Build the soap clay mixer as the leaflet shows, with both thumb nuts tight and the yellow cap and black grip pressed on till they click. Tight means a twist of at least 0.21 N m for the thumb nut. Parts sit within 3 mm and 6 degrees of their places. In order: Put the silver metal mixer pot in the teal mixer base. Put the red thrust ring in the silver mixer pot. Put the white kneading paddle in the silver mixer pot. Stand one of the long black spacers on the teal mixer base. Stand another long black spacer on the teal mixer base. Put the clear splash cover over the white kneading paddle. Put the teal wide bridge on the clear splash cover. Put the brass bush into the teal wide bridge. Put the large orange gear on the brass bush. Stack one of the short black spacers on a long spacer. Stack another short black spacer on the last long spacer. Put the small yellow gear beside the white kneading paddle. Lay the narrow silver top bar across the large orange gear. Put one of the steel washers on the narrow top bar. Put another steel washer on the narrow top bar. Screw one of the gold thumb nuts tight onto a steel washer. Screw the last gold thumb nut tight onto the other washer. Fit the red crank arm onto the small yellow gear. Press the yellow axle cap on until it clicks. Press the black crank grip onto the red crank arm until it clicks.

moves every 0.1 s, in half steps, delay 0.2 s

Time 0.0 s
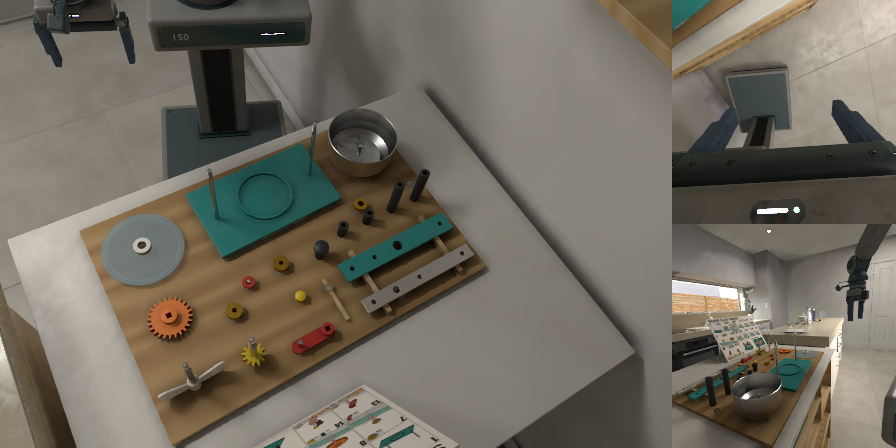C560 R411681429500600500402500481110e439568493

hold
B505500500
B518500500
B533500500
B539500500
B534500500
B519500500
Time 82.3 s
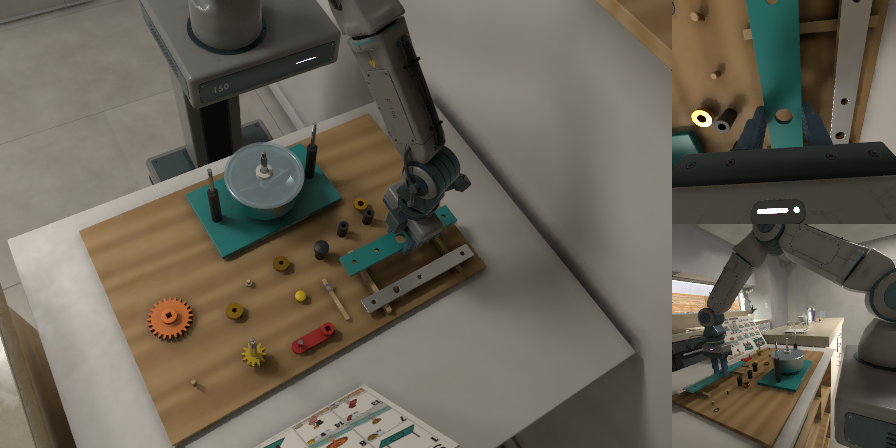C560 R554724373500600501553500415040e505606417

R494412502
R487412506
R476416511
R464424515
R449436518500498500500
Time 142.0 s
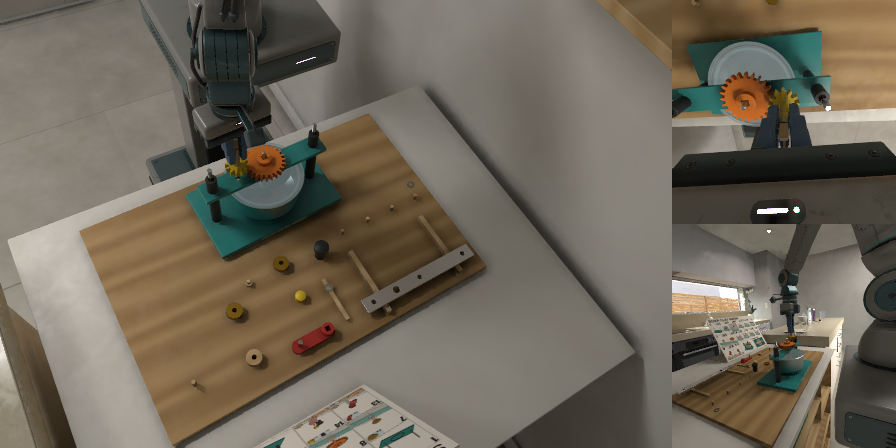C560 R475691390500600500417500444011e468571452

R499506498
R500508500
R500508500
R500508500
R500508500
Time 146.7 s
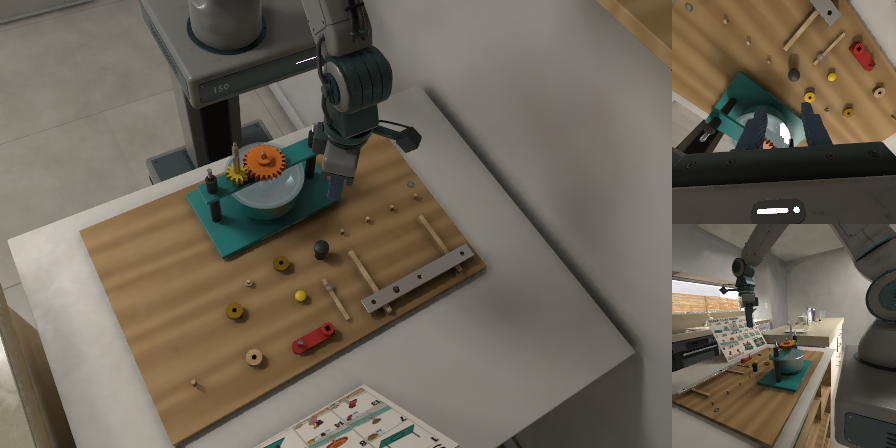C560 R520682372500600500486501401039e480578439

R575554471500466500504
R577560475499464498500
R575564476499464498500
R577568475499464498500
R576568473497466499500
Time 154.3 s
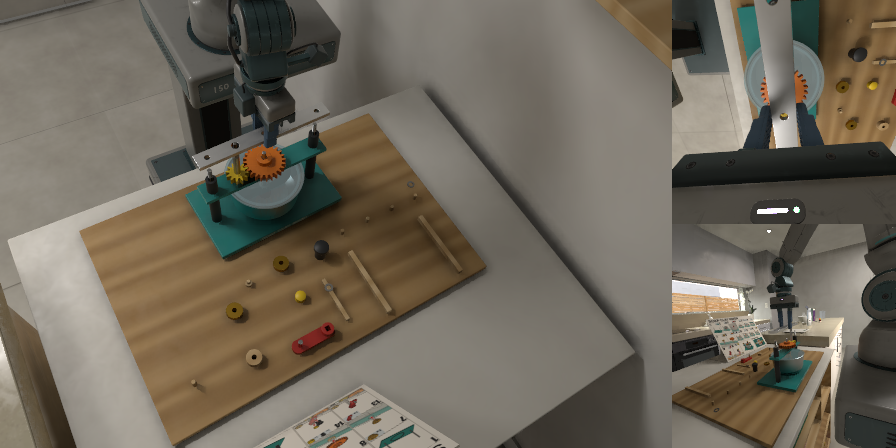C560 R488685397500600500556500417028e465568460

R500510500
R501510502
R501508502
R500508500
R499508498
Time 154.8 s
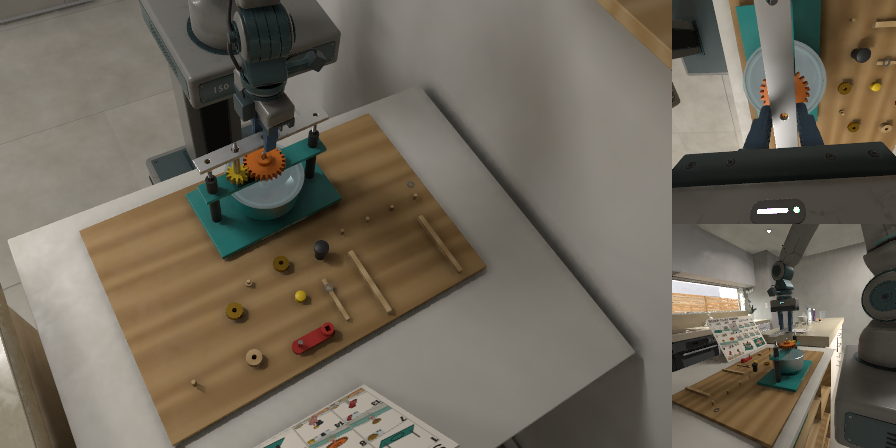C560 R488688397500600500556500417028e465569458

hold
hold
R501500502
hold
hold
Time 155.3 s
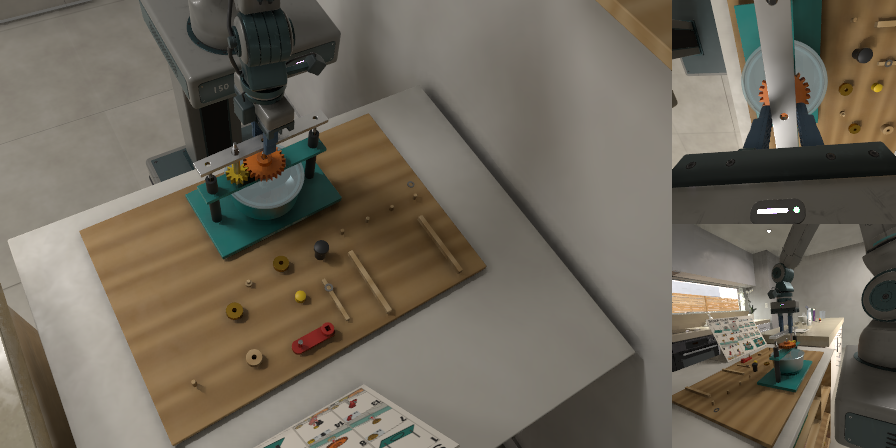C560 R488689397500600500556500417028e466569457

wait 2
R500502500
R500504500
R502508499
R502508499
R500508500
R498508501
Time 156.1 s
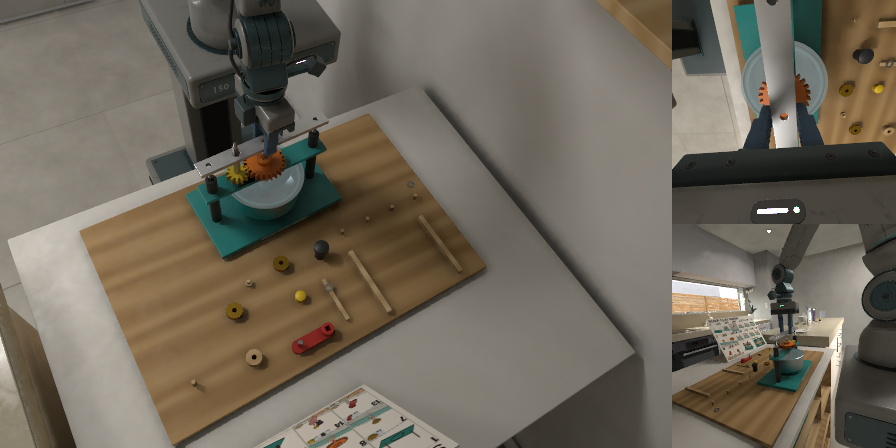C560 R488691397500600500556500417028e466569456

R500508500
R500508500
R500508500
R500510500
R500510500
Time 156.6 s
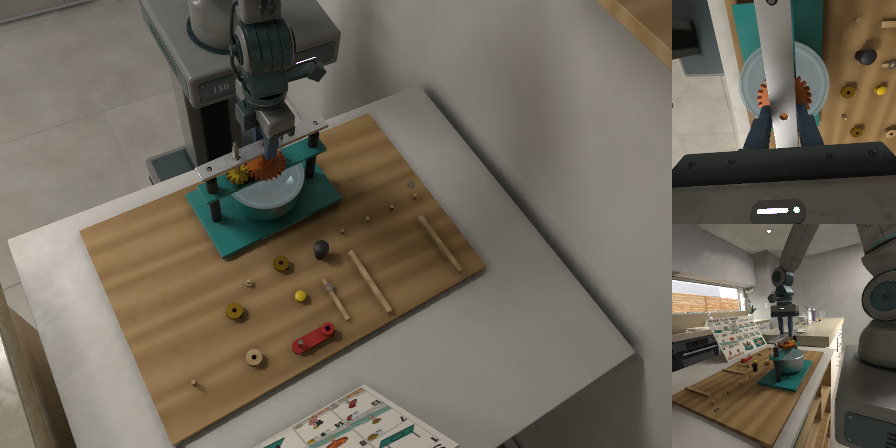C560 R488693397500600500556501417028e466570454

R500508500
R500506500
R500508500
R500508500
R500508500
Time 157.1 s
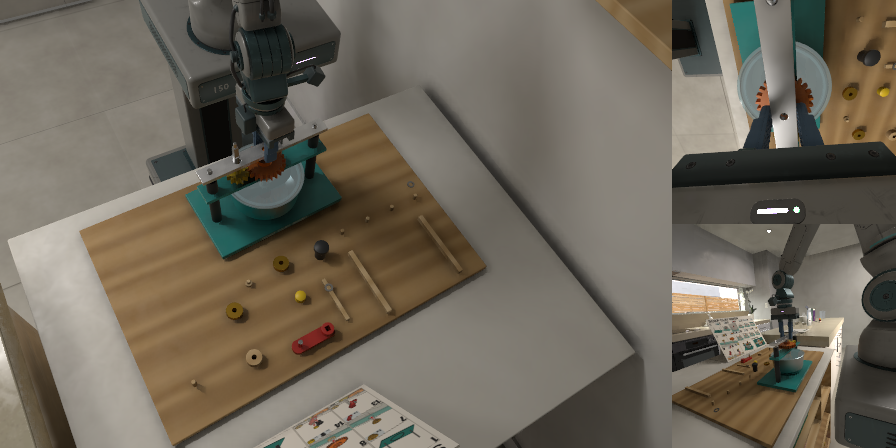C560 R488696397500600500556500417028e466571451

R500508500
R500508500
R500506500
R500504500
hold
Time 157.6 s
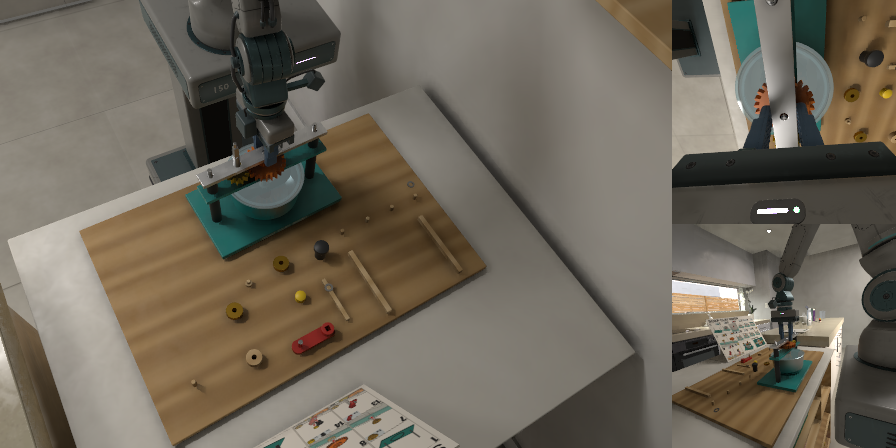C560 R488698397500600500556501417028e467571449

hold
R499500498
R497500499500500500514
R500500500500500500511
R500500500
hold
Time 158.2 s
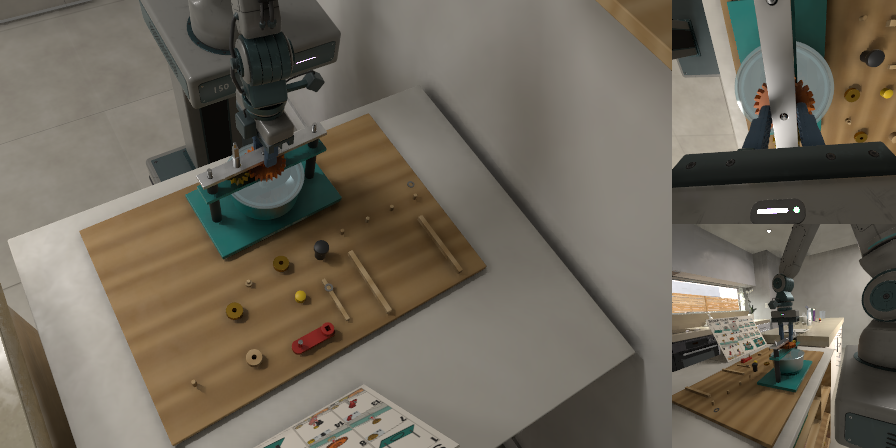C560 R488698397500600500556501417041e467572449

hold
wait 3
R500492500
R500480500
R500464500
R503450501
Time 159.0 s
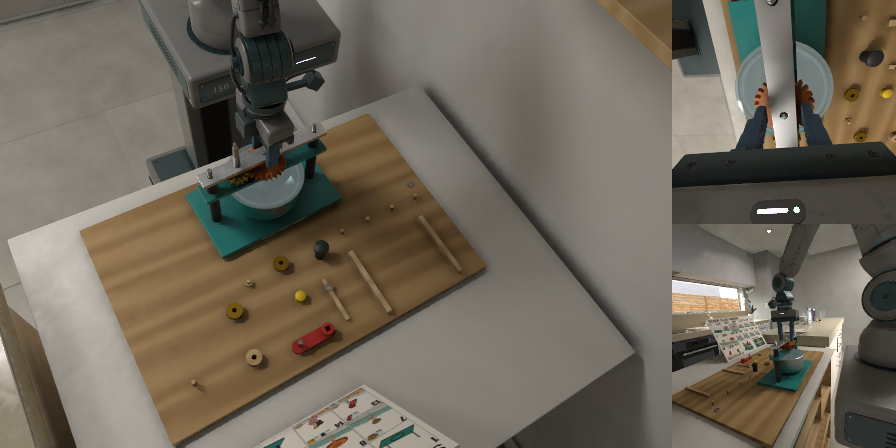C560 R488697397500600500556500417039e467571450

R513444501500508500500
R525446505500516500503
R539468508502526499500
R547490509502532499494
R551502507500534500500
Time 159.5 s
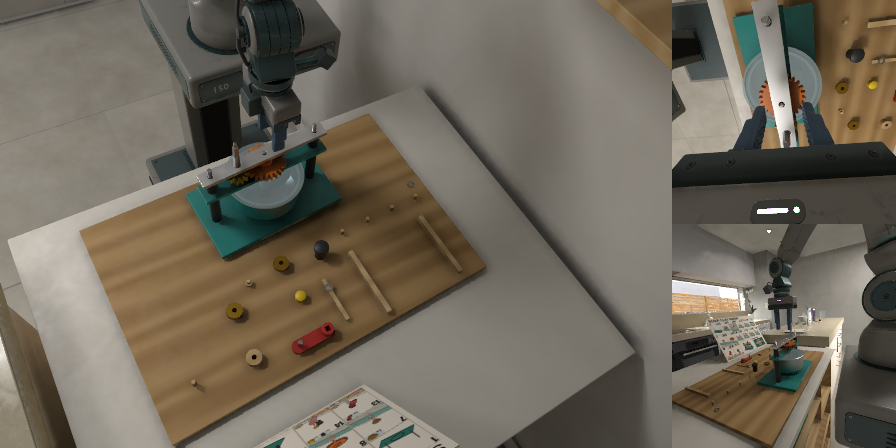C560 R492684398500600500549500413042e466568460

R552504509500534500500
R552504509500534500500
R551502507500534500500
R551502507500534500500
R552502509500534500497
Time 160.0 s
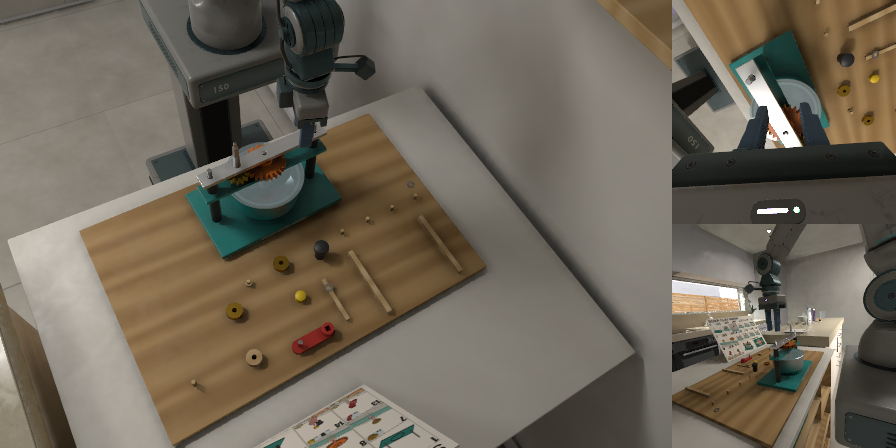C560 R505684400500600500519500402036e469569458

R550502510500534500500
R550502510499534498500
R550504510501534497500
R551504507502534499500
R551504507500534500500
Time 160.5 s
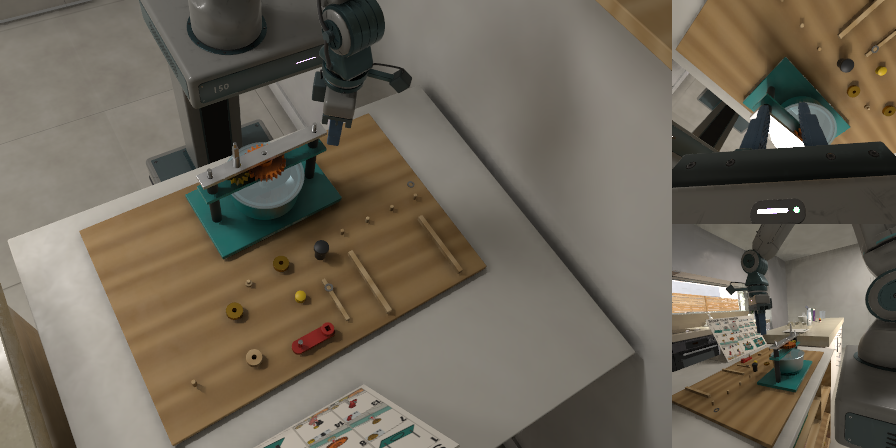C560 R519685402500600500487500401033e474570455

R551506511500534500497
R554510512500536500507
R557516512500536500500
R562526513499534498500
R566534516499534498500
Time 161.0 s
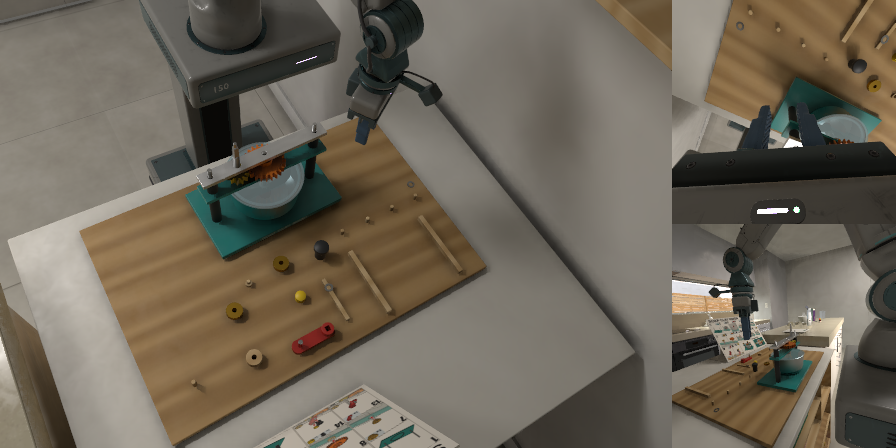C560 R533687405500600500455500410030e482573452

R569544516500534500500
R570552518500534500497
R571560520500532500500
R568564519499530498500
R558576514499526498500
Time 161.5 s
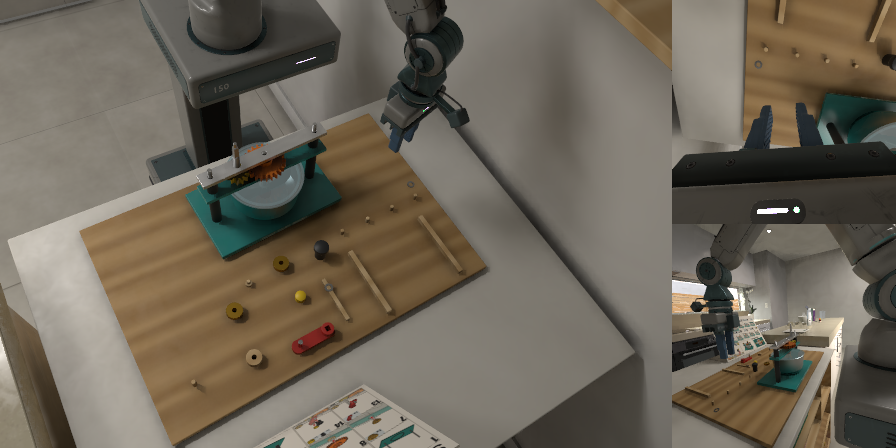C560 R551699410500600500429500429027e496579447

R544586511501520497500
R525592505502512499500
R511590502500504500503
R503578501
R501562502499500498496
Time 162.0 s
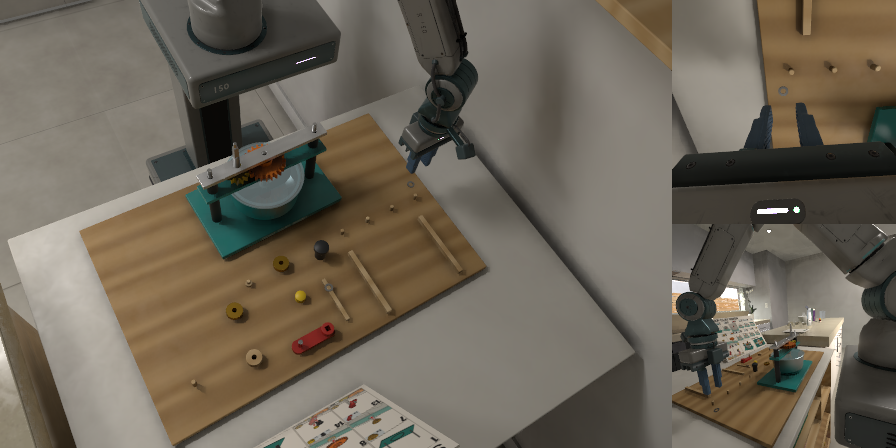C560 R563721413500600501418500443027e514593441

R500542500
R500524500
R500510500
hold
hold
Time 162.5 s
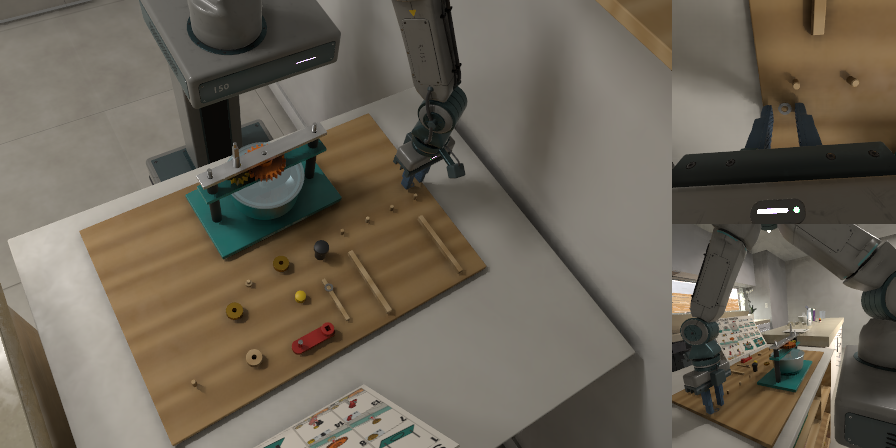C560 R563734413501600500417500444025e521602437

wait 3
R499502498
hold
R500504500
hold
R498504501
hold
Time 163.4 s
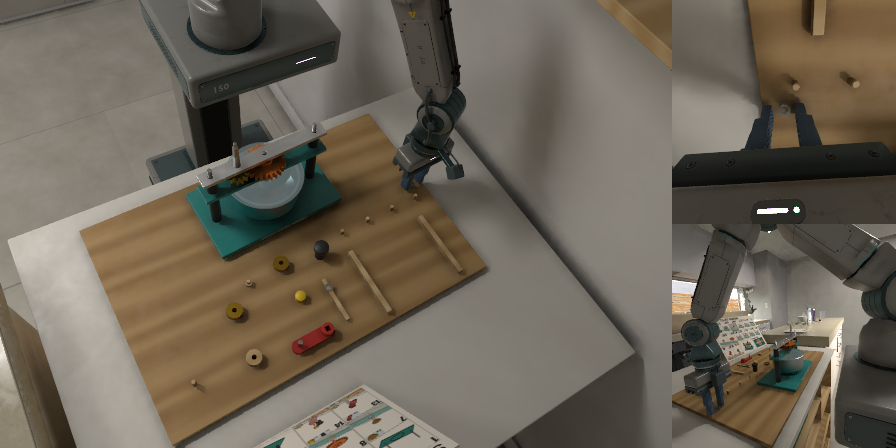C560 R563734413501600500418501443025e521602437

R500504500
hold
R500502500
R499502498
hold
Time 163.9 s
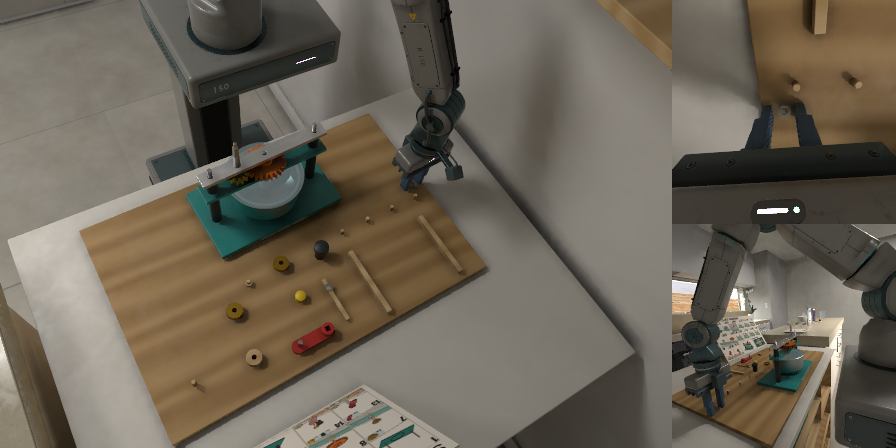C560 R563735413501600500418500443025e522603437

R500500500
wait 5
R500500500500500500495
hold
R500500500500500500495
hold
R500500500500500500495
hold
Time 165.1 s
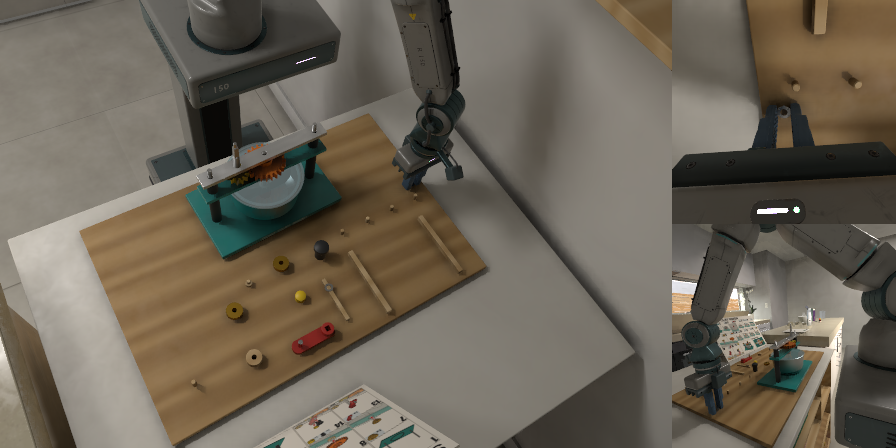C560 R563735413501600500418500443015e522603437

R500500500500500500495
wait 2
R500494500
R500486500
R500474500
R499462498
R499444498
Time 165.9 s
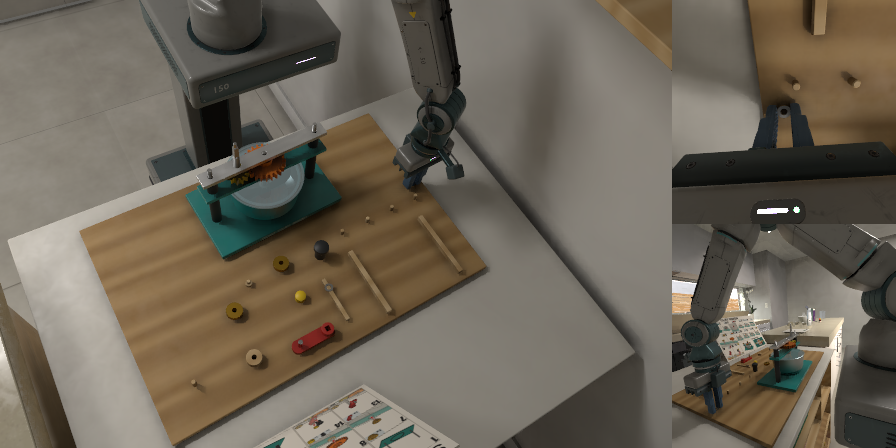C560 R563734413501600500418500443014e521602437

R498432501
R499422503
R500418500
R500416500
R498416501
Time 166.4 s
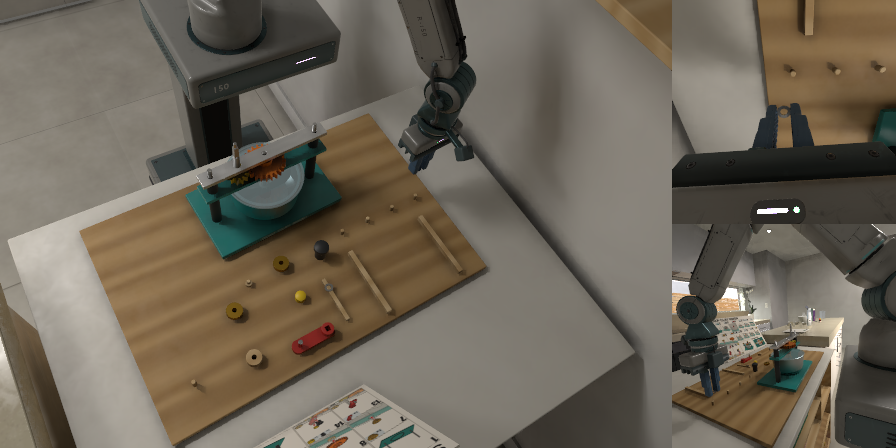C560 R563718413501600500418501443014e514592442

R491416501
R481416501
R463424499
R447436497
R433454497
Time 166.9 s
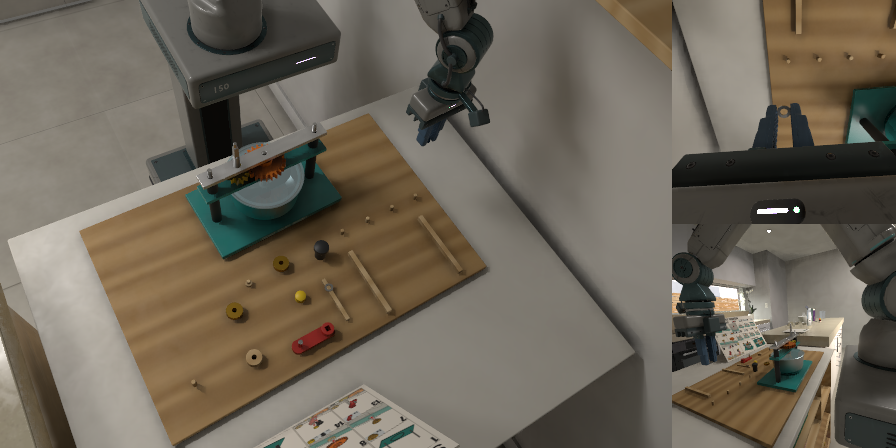C560 R561695413501600500418500443014e503581449

R423470497
R417484498
R415494499
R414500498
R414500498
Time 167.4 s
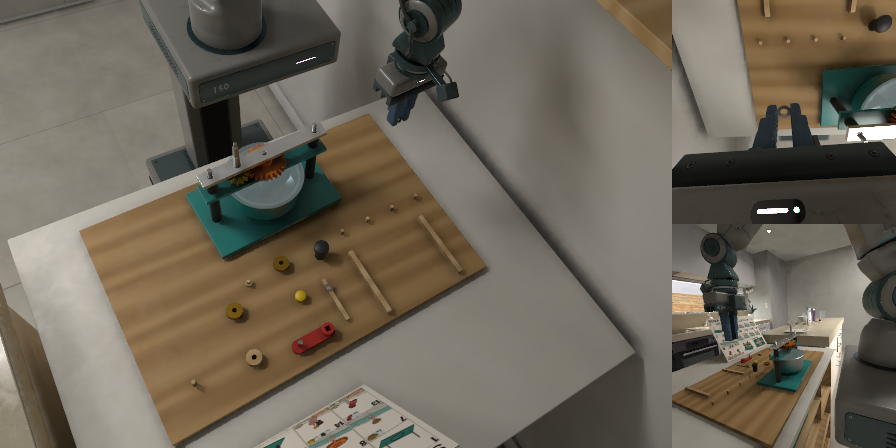C560 R543684413501600500418501443014e487573456

R414500498
R414500498
R421500498
R430504499
R451518499
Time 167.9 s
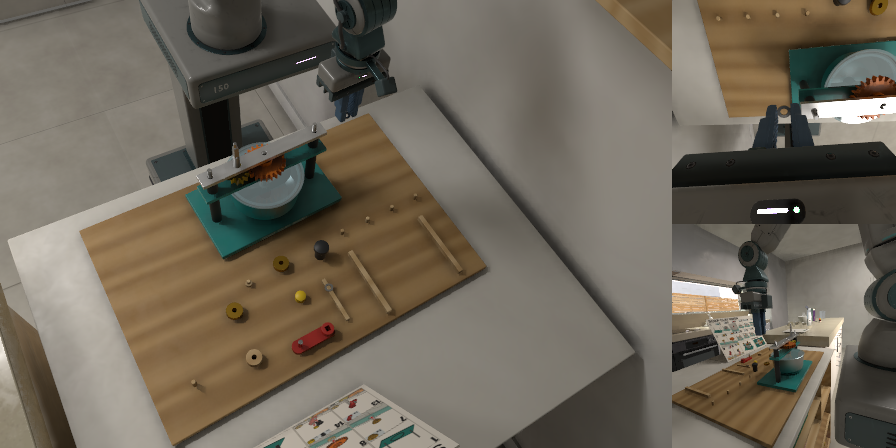C560 R519684412501600500418501443014e476569463

R476528500
R493526500
R498518501
R500508500
hold
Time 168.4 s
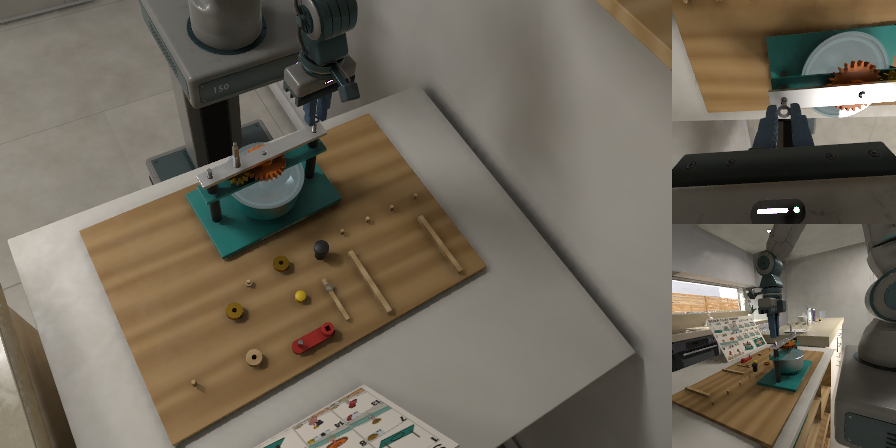C560 R508689412501600500418500443014e473568464

hold
hold
hold
R500502500
hold
R500504500
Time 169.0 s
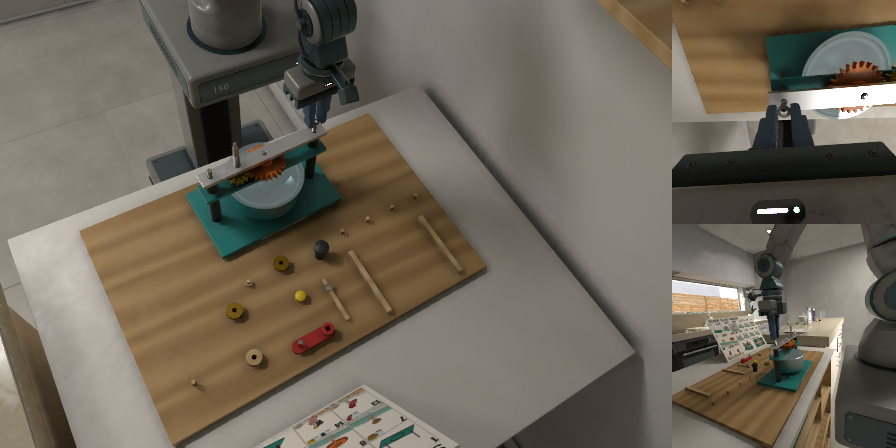C560 R508690412501600500418500443014e474568463

R500506500
R500506500
R500506500
R500506500
R500506500
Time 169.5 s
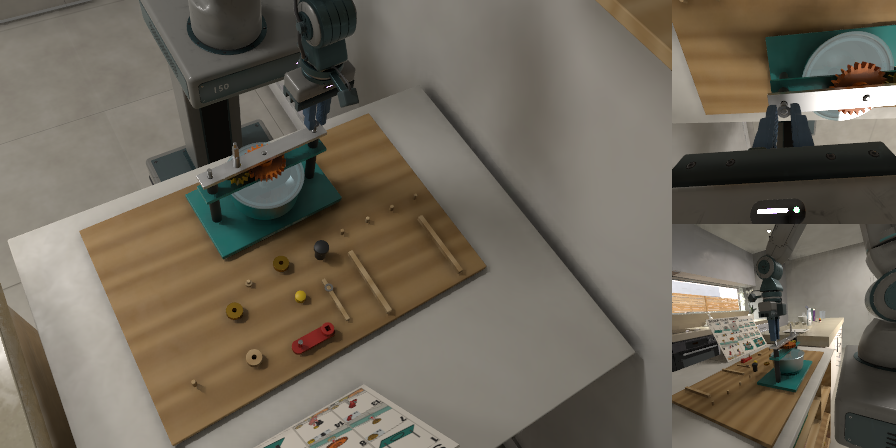C560 R508691412501600500418500443014e474569462

R500506500
R500506500
R500506500
R500506500
R500506500
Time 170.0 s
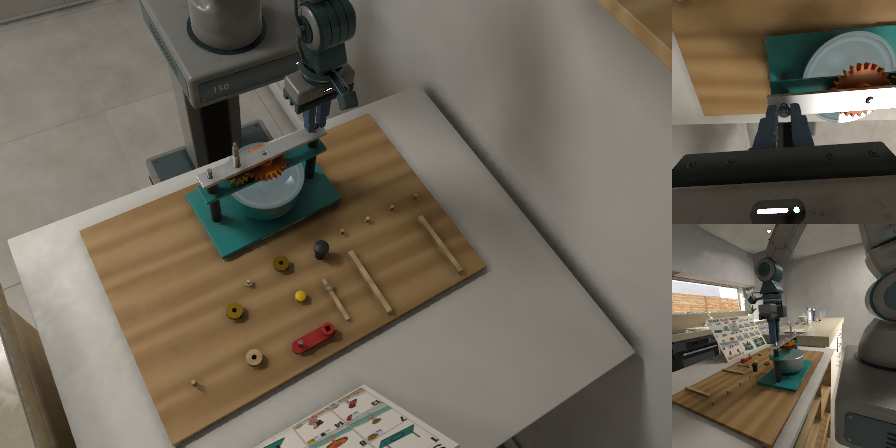C560 R508693412501600500418500443014e475569461

R501506502
R501506502
R500506500
R500506500
R500506500
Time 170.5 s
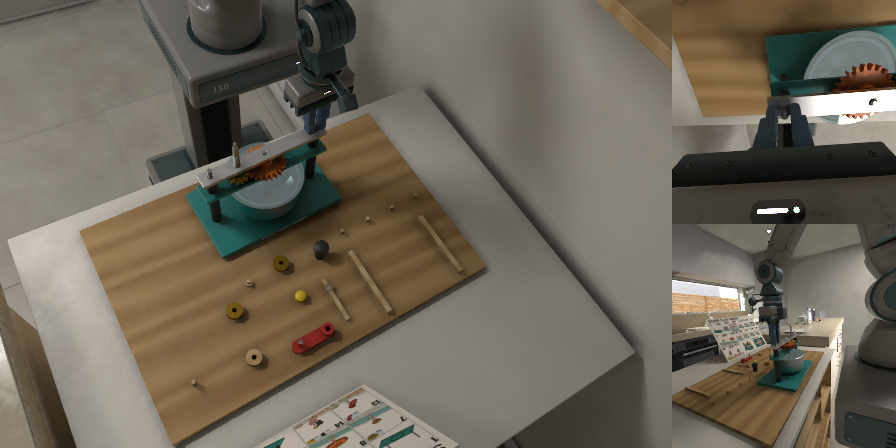C560 R509694412500600500418500443014e476569460

R500506500
hold
R500502500
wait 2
R500502500500500500514
R500502500500500500511
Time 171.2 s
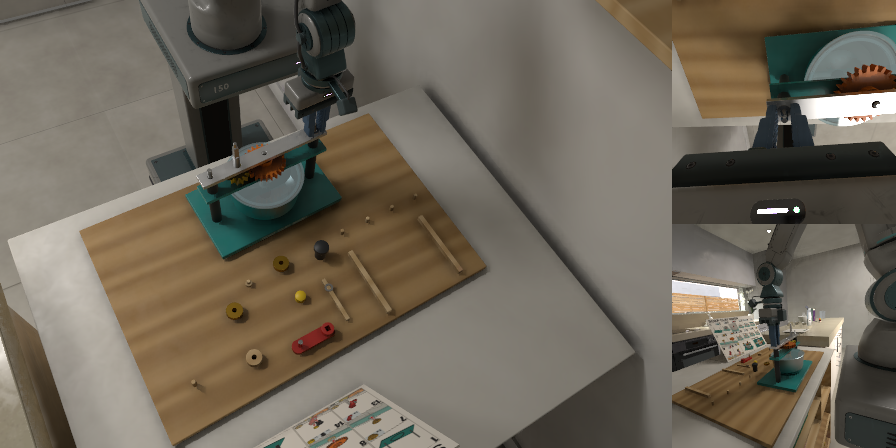C560 R509696412501600500418500443014e477570459

hold
hold
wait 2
R498492501
R498482501
R499464498
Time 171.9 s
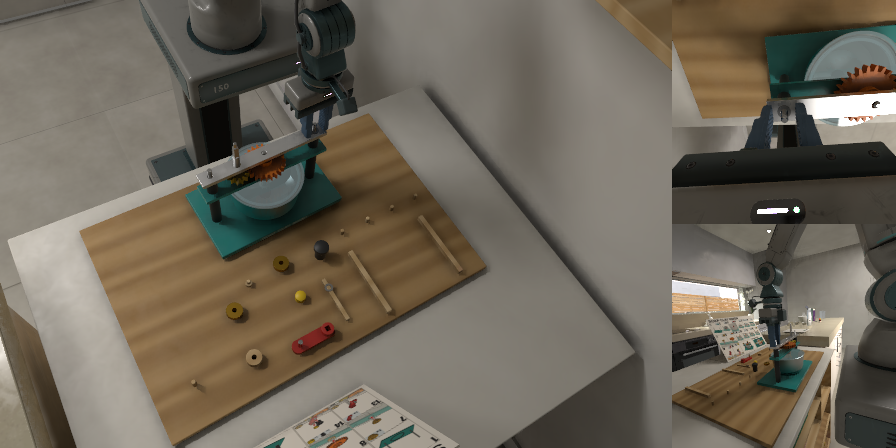C560 R509696412500600500418500443026e477570458

R502454492
R508464461500502500500
R514486428
R519504407
R520512402500502500500
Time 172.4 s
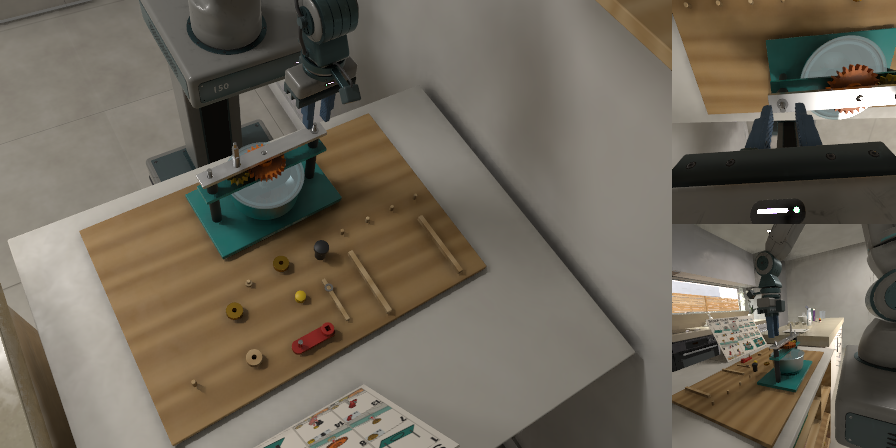C560 R509687409501600500417500444025e474569462

R518516401
R517518399
R519518400
R518520401499502498500
R517526404
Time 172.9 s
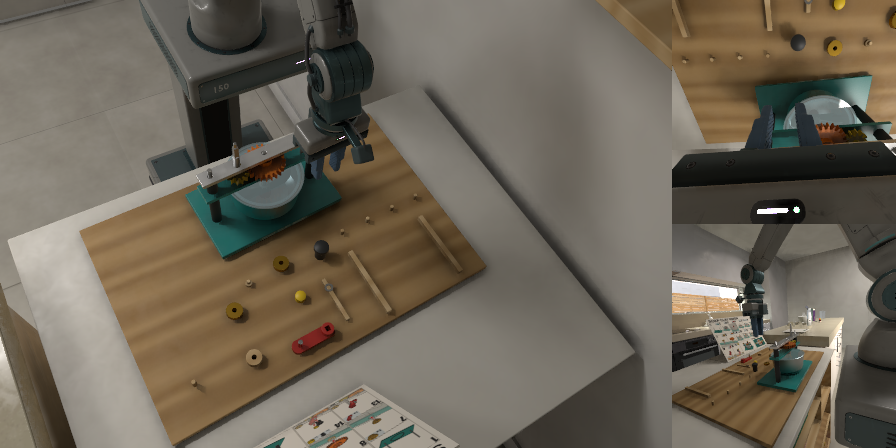C560 R514690383500600500417501445025e482576443

R515534408
R514550418498502501500
R513566431
R511584452
R505594472
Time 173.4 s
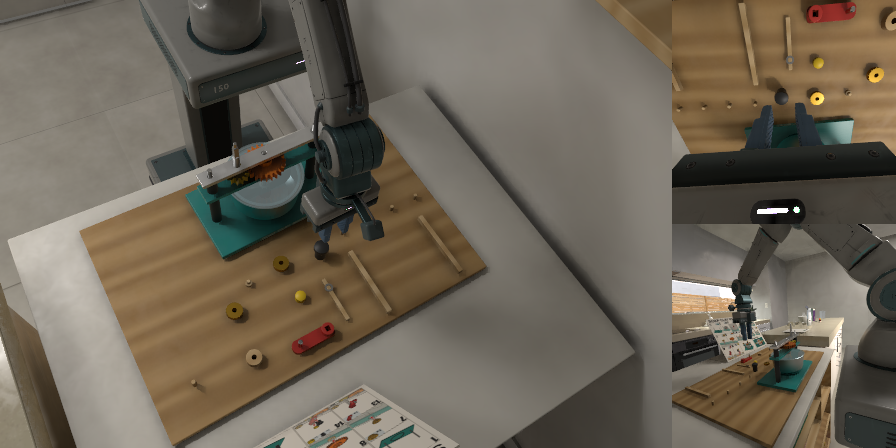C560 R519699358500600500416501446025e489590424

R502596489
R502592496
R501578502
R499562503
R498542501
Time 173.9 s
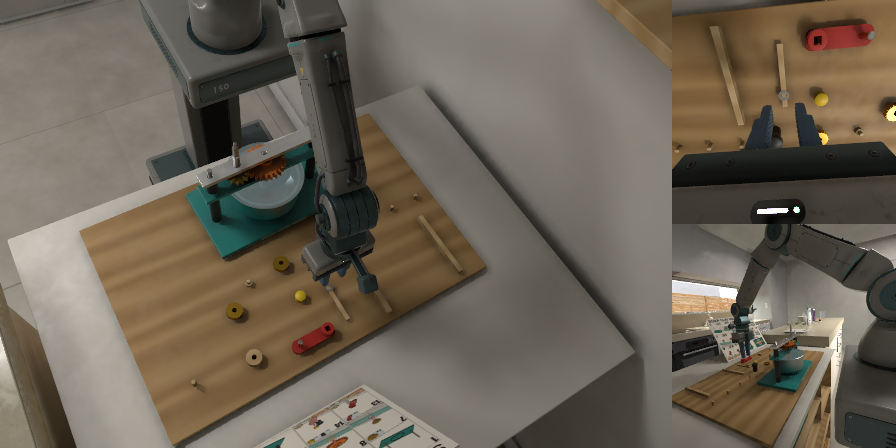C560 R520723350500600500416500446025e494606411

R500526500
R500510500
hold
hold
hold
